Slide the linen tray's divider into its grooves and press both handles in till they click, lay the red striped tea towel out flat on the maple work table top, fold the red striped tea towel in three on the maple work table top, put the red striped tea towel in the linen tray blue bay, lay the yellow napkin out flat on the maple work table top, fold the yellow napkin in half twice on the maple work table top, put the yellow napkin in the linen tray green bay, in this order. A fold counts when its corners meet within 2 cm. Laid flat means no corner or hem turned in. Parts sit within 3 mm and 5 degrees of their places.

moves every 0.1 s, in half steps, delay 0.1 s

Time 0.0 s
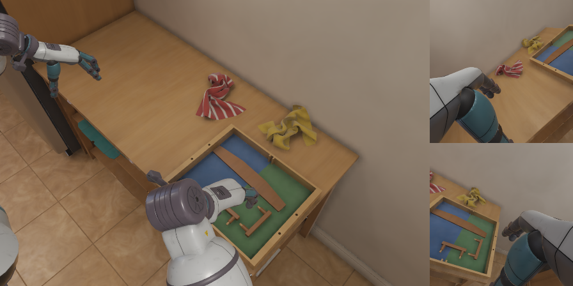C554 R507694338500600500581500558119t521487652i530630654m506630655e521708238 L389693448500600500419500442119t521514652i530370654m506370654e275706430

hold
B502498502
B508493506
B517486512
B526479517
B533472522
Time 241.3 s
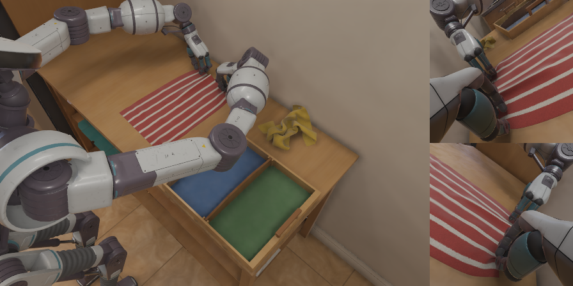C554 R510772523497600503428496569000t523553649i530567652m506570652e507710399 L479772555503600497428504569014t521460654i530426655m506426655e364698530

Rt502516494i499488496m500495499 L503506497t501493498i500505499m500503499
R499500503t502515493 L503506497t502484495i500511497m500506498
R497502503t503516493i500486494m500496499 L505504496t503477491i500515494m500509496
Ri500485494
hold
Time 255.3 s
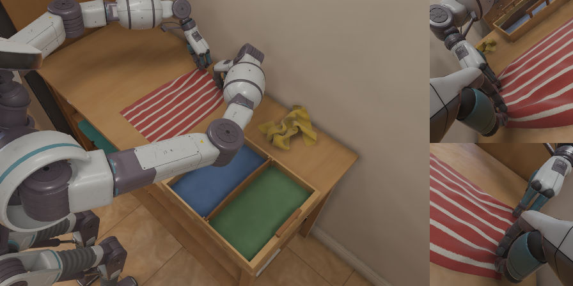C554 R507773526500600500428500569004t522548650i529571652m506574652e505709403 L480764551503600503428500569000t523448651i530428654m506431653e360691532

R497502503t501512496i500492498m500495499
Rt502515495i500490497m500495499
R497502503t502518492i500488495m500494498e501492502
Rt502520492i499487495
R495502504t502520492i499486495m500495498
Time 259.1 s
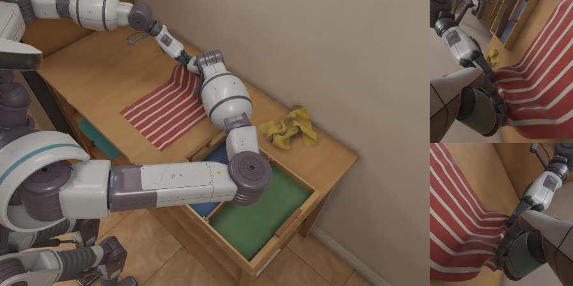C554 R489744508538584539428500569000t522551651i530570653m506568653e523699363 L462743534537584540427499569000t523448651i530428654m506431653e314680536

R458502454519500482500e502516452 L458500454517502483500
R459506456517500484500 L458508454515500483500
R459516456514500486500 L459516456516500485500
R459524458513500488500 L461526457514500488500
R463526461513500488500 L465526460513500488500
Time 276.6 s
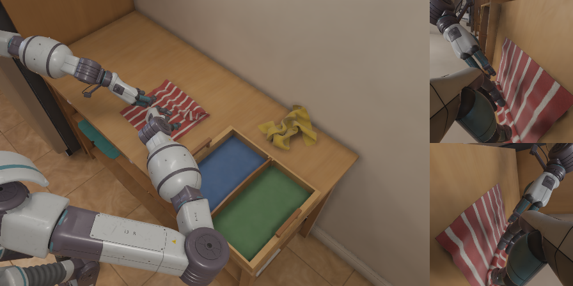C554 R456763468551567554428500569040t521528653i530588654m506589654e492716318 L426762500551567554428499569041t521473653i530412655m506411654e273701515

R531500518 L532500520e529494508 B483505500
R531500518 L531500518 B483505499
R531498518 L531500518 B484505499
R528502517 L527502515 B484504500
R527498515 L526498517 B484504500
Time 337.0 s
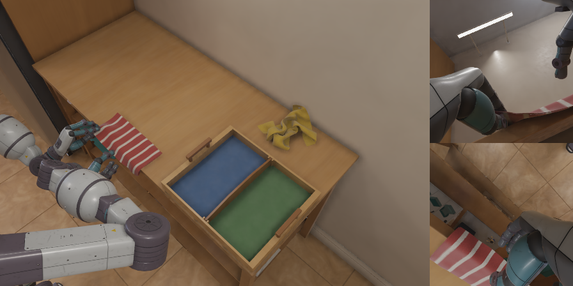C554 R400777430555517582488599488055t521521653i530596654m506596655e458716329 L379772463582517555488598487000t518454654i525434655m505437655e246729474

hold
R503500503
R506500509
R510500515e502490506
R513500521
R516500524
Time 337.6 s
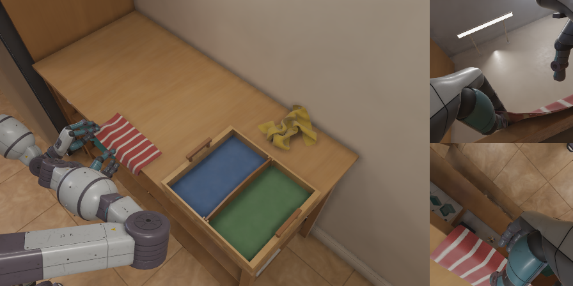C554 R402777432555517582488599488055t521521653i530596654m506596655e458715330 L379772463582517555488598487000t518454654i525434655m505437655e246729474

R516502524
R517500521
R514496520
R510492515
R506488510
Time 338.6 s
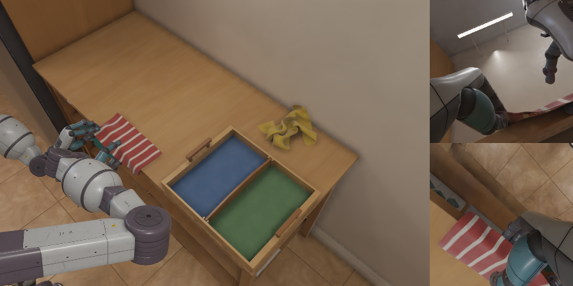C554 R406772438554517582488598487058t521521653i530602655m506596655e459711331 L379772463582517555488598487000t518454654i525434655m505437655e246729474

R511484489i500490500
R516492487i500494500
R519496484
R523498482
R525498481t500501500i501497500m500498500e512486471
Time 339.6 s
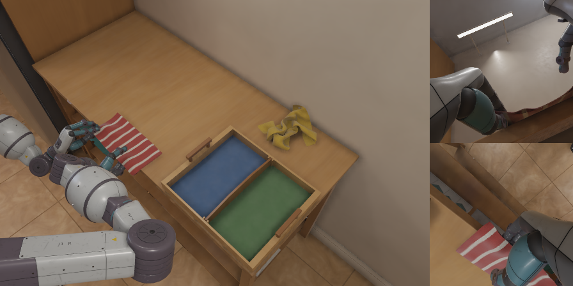C554 R414769429554517582488598487042t522528652i529589654m506592654e464706320 L379772463582517555488598487000t518454654i525434655m505437655e246729474

R523502482500500500500t499494501
R522504480
R524504480i500506500
R523504482i500507501
R520504486i500508501
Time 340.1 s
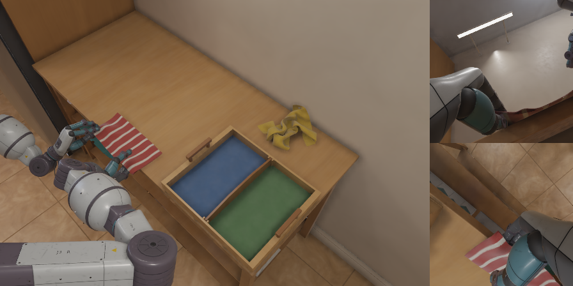C554 R420768424554517582488598488048t521523653i530590654m506593654e466704311 L379772463582517555488598487000t518454654i525434655m505437655e246729474

R517504489i501508501
R514504492i501509501
hold
Ri501509501
Ri501510501
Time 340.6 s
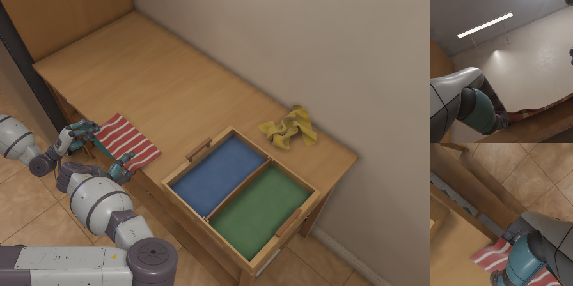C554 R422768422554517582488598488049t521523653i529591654m506593654e467703307 L379772463582517555488598488000t518454654i525434655m505437655e246729474

hold
R504506500i502511501
Rt500505500i501500501m500497500
R504510499t501504499i500499500m500499500
R504512499t501512498i500494499m500496499
R504512499t502521495i500488497m500493498
R502510499t501520496i500489498
R500508500t502522494i500486497m500491498
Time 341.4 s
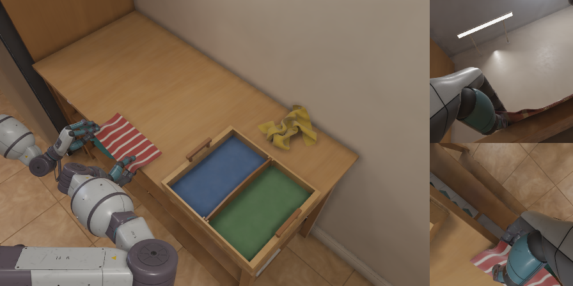C554 R423770422555517582488598487025t523539651i530581653m506587653e466703306 L379772463581517555488598487000t518454654i525434655m505437655e246729474

R499506498t501510498i500492499
R499506498t498486505i500507503m500502502
R499506498t498485506i500506504m500501503
R500508500t498491504i500502502m500497502e500498504
R500508500t500502501i500498501m500496501
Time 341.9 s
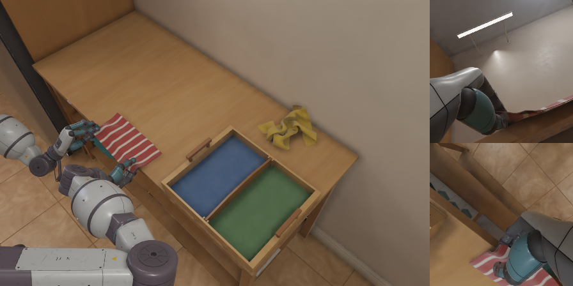C554 R423771421554517582488598488022t522538653i530578654m506584654e466704306 L379772463581517555488598487000t518454654i525434655m505437655e246729474

R502508499t500505500i500496500m500495500
R502508499t500505500m500495500
Rt500504500i500497501m500494500
Rt500504500i500497501m500494500
Rt500504500i500497501m500494500
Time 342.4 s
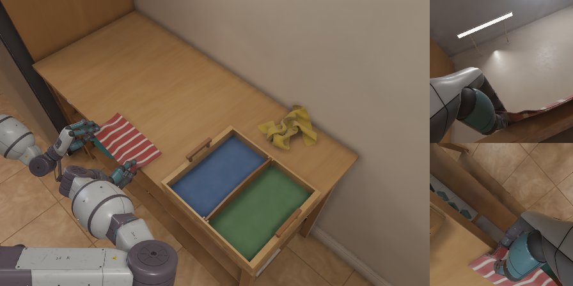C554 R423773421554517582488598487008t522544653i530571654m506575655e466704306 L379772463581517555488598487000t518454654i525434655m505437655e246729474

Rt500504500i500495500m500494500
Rt500504500i500494500m500494500
R500500500t500505500i500493500m500494500
Rt500506499i500492498m500494499
Rt500502499m500493499
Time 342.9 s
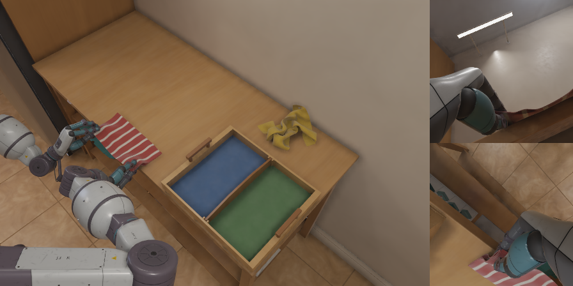C554 R423773421554517582488598487001t522546654i530567656m506567655e466704306 L379772463581517555488598487000t518454654i525434655m505437655e246729474

Rt500512496i500490496m500496498
Rt502525492i499485494m501493496
R501496502t504537486i499479491m501491494 L503498503
R503490503499500503500t504538485i498478490m501490495 L504492505498500501500
R504480505495500504500 L507480506495500504500e497480508
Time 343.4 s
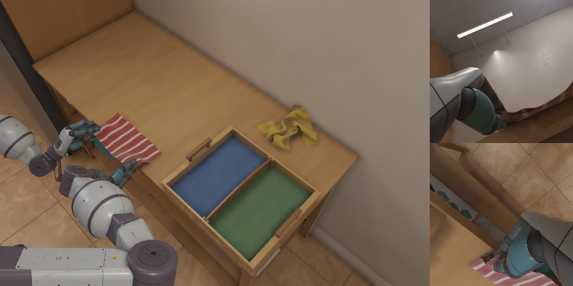C554 R423772421554517582488598487000t521544654i529564655m506563654e466704306 L379772463581517555488598487000t518454654i525434655m505437655e246729474

R507470506492500507500 L509470507494500507500t506473490i503520492
R508462510492500507500 L509464507492500507500t505480494i504516495m501506497
R511462511490500508500 L508464510490500508500t504485496i504513496m501505498
R511464511490500508500 L508462510489500511500
R513462512489500511500 L512460513489500511500
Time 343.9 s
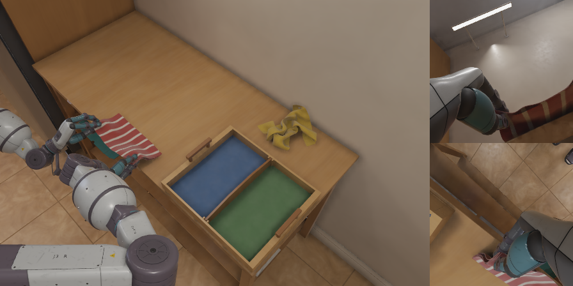C554 R425764423553527581481596480000t522546654i531564655m506563654e468695306 L381764465580527554481596480000t520455654i531436655m505437655e243722476

R514462514489500511500 L512462513488500509500e490466513
R515462516489500511500 L512464514490502508500
R513464516489500511500 L514462514491502510500
R513464516489500511500 L513462516489500511500t503483495
R512464514488500509500 L512464514489500511500
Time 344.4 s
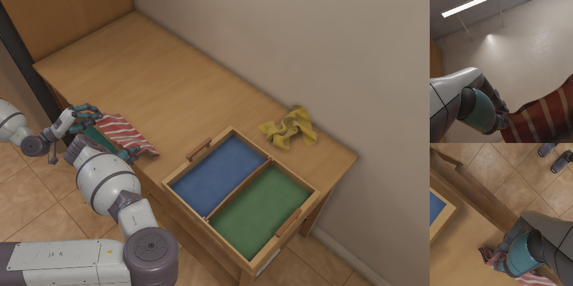C554 R428755427550539578473592471000t522546654i531564655m506563654e469686307 L384755469577539551472592472000t520455654i531436655m505437655e240714479

R514464514490500508500 L513466512490500508500t503480494i498513495m501506497
R511472511492500507500e501470508 L511474511492500507500t502484495i499511496m501505497
R508482510496500506500 L507480508495500504500e500480506
R504490505497500503500 L502490506497500503500
L501496502
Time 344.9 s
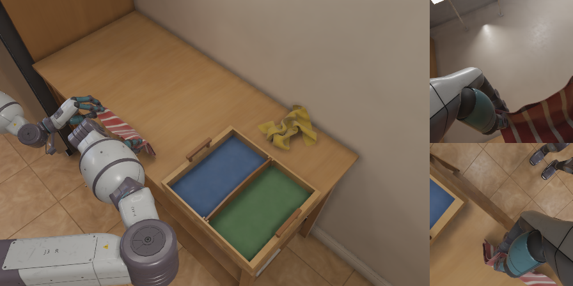C554 R430750429547546575468589466000t521546654i531564655m506563655e469681309 L387750471575546548468588466000t520454654i531435656m506437655e239709480

hold
hold
hold
hold
hold
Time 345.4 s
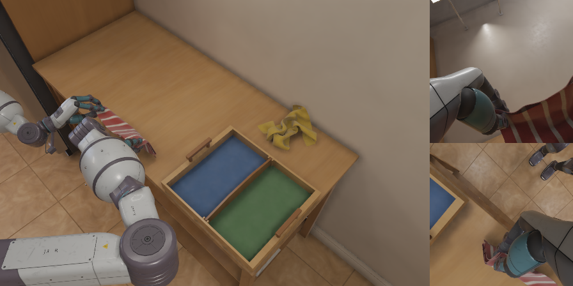C554 R430749429547546575468588466000t521546654i531564655m506563655e469680309 L387749471575546548467588466000t520454654i531435656m506437655e239708480

hold
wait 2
R501492502499502503500 L503494503498502501500
R501482504495506504500 L507484508497504503500
R504468505492508507500 L515470516492506507500
R507458506487512512500 L521460520490510513500
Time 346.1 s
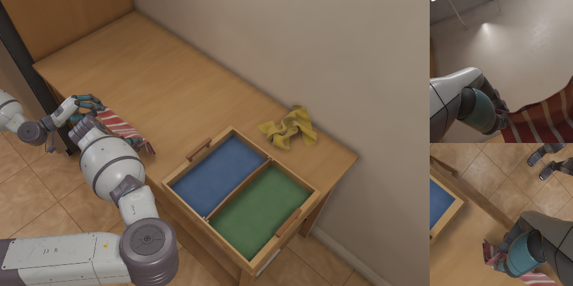C554 R431748429548548574466587466000t521546654i531564655m506563655e469679310 L387748471575547547466588465000t520454654i531435656m506437655e239707481

R509448507486514514500 L524452523488512513500t502483495i498512496
R509446505487514516500 L522450523488514513500t503480494i498514495m500506497e486446508
R503450503487516516500 L524450523488514513500t503478493i498515494m500507497
R498452501489518515500 L527450524488516513500t503475491i499517493m501508496
R493458499492520512500 L530454520490520513500t504473491i499518493m501509496
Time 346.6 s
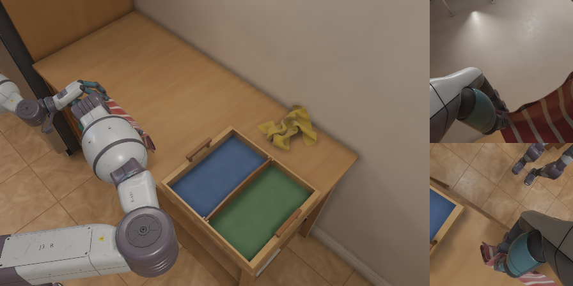C554 R432735429549562561450577461000t521546654i531564655m506563655e469671314 L394737477573560533452579461000t520454654i530435656m505438655e236694483

R491462495493522509500e497474514 L532460520492522512500t504471489i498520492m501509495
R486466493495524509500 L531462518494524511500t504472489
R486466493495524509500 L531462518494524511500
R484468493496524510500 L529464514494526511500
R484468493496522510500 L529466514496526510500e516450509
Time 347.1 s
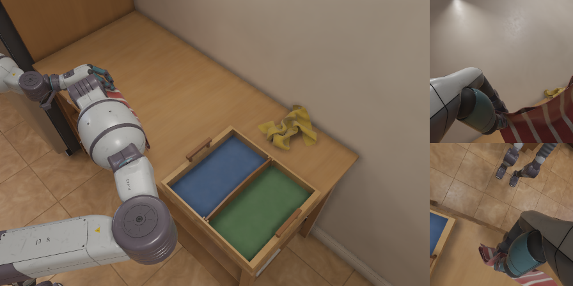C554 R430727428554569549438572468000t521546654i531564655m506563655e468667317 L401728480571568517439572466000t518454654i528436655m505438655e236686484

R486468493496522510500 L530466516495526509500
R489470494495520509500 L528468517495522509500
R493478494496516506500 L522476513495518509500
R496484495497512503500 L514482509498512505500
R497492497499506503500 L506490504499506503500t506474491i501518493m501508496
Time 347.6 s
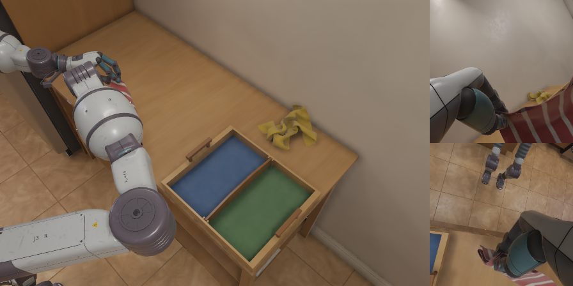C554 R426720425556575536428565477000t521546654i531564655m506564655e467664320 L408720483567574500428565477000t518454654i528436655m505438655e241674486

R497496499 Lt505476492i501516494m501507497
Lt504483495i499511496m501505498
Lt503484496i496508497
hold
Lt504484495
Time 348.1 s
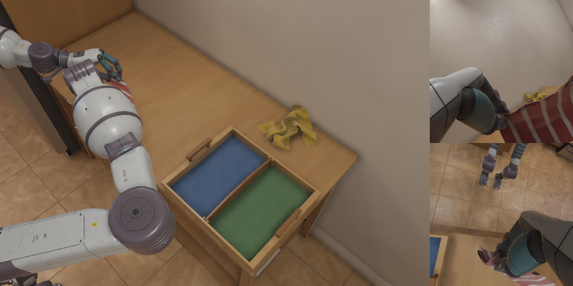C554 R426719425556575535427564478000t521546654i531564655m506564655e467663320 L409719483566575498426564479000t518454654i530437655m505438655e242672486

Li499510496 B501499500
B506495500
B514488500
B522480500
B529474500
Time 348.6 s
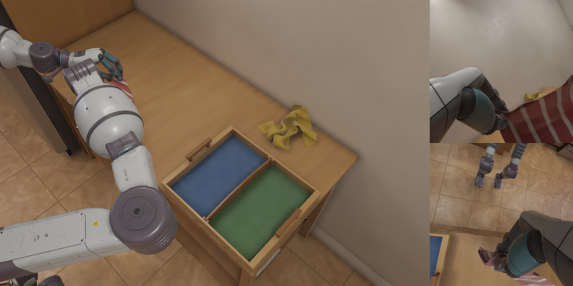C554 R429718425556575535427565478000t521546654i531564655m506564655e473663321 L412719484567575498427565479000t518454654i530436655m505438655e248672487

B535469499
B540465499
B542463499
B541463500
B539465500
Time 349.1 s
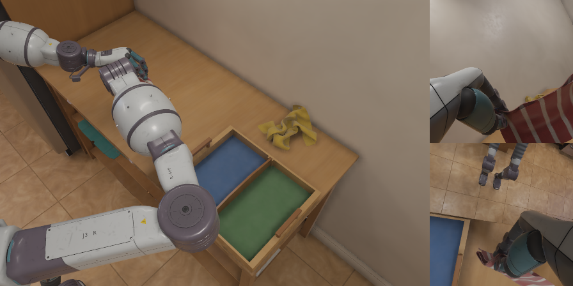C554 R455719427556575534427564479000t521546654i531564655m506564655e499663322 L438719486566575498426564479000t518454654i530436655m505438655e274672489

L500500500 B535468500
B530473499
B523480499
B516487500
B508494500
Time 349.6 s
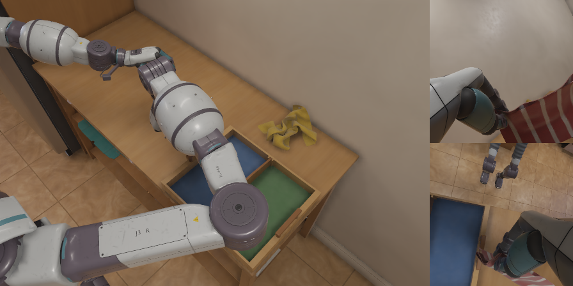C554 R476719429556576534426564479000t521546654i531564655m506564655e516663323 L459720487566575498426564479000t518454654i530436655m505438655e292672491

hold
hold
hold
hold
hold
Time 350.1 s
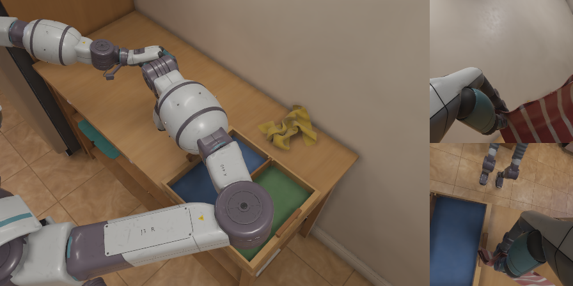C554 R477719429556575534427564479000t521546654i531564655m506564655e518663324 L460719487566575498427564479000t518454654i530436655m505438655e294672491

hold
hold
hold
hold
hold
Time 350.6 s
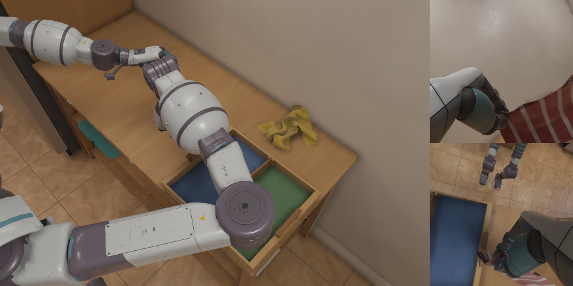C554 R478719429556575534426564479000t521546654i531564655m506564655e519663324 L461719487566575498426564479000t518454654i530436655m505438655e294672491

hold
hold
hold
hold
hold
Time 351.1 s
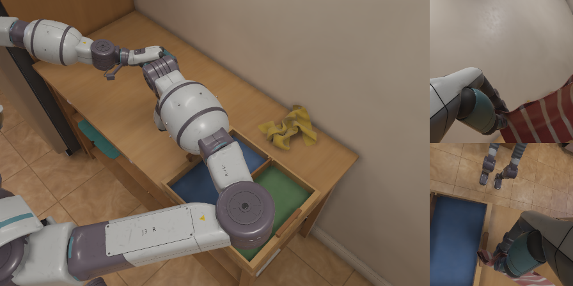C554 R478719429556575534426564479000t521546654i531564655m506564655e519663324 L461719487566575498426564479000t518454654i530436655m505438655e294672491

hold
hold
hold
hold
hold
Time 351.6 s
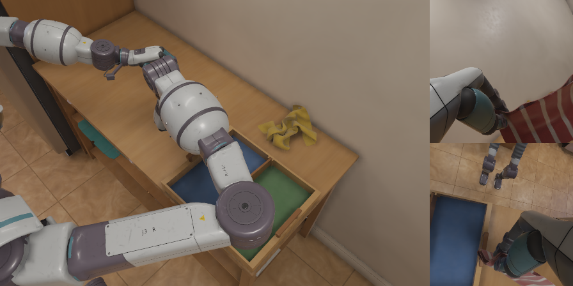C554 R478719429556575534426564479000t521546654i531564655m506564655e519663324 L461719487566575498426564479000t518454654i530436655m505438655e294672491

hold
hold
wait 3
R500500496500504500500 L507500495500504500500
R501500491501506502500 L518500491501508502500
R501500482500512504500 L532500483500512504500
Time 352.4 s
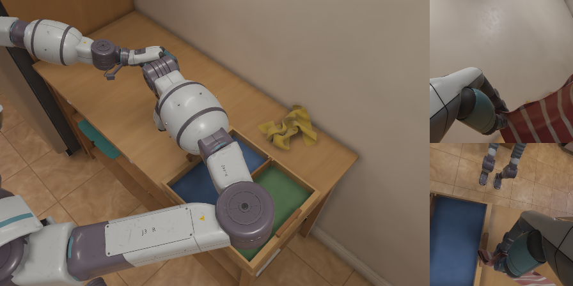C554 R478719428557576533426564480000t521546654i531564655m506564655e519663323 L462719486566575496426564481000t518454654i530436655m505438655e296672491

R503500475500516506500 L542498475500516506500
R503498471500520506500 L550498469500520506500
R503498469500522506500 L552494468500522506500t504483495i499511496m501506497
R503496469499522507500 L552496468499524509500t504484495
R503496471499522509500 L552496468499524509500t504483495
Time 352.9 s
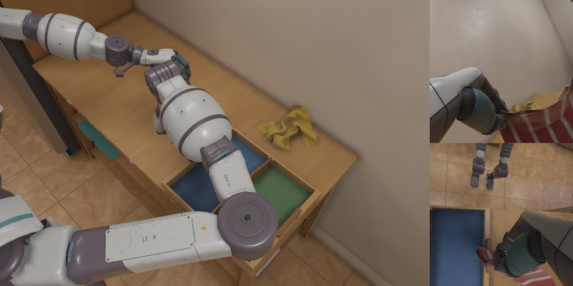C554 R478719422557578525421561492000t521546654i531564655m506564655e520664318 L472719480561578487421561492000t518454654i530436655m506438655e307666493

R503498471499522509500 L553494470499522509500
R503500469500522506500 L552496468500522506500t504484495
R503498469500522506500e502494467 L552496468500522506500t504482494i499512495
R503494469500522506500 L551498467501522508500t504483495i499511496
R503494471501522508500 L552494468499522509500t504482494i499512495e577476493
